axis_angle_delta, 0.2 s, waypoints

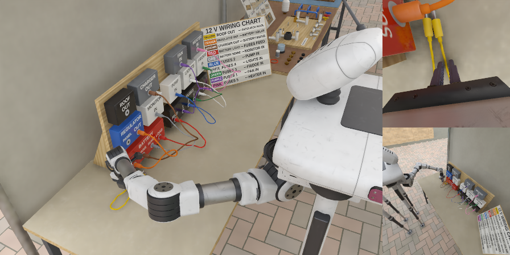R 807 41 15, 2 -21 -98, -100 -9 0, 13. Base. Camera 116 751 1051, 39 -69 -61, -88 -46 -4

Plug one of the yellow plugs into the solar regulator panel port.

position: -0.6 -0.2 0.0; rotation: 0.00 0.01 -1.00 1.8
base: 0.0 0.0 0.0
